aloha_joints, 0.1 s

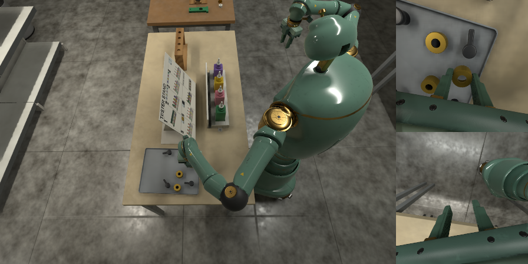R joints 95 74 -71 131 -126 128 -58, 361 -314 223, 0 0 -100, -94 35 0, 40. L joints 100 108 -113 119 102 -84 -7, 275 512 41, 0 0 -100, -70 -71 -1, 34. Torso joints 304. Base. Camera -18 704 1071, 34 -30 -89, -70 -71 -3
[1.738, 1.878, -1.978, 2.082, 1.783, -1.461, -0.114, 0.31, 1.656, 1.295, -1.241, 2.279, -2.204, 2.238, -1.013, 0.36, 0.304, 0.000, 0.000, 0.000]

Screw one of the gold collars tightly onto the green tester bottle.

[1.727, 1.917, -1.822, 2.152, 1.914, -1.630, 0.012, 0.27, 1.658, 1.295, -1.241, 2.279, -2.203, 2.240, -1.014, 0.36, 0.303, 0.000, 0.000, 0.000]
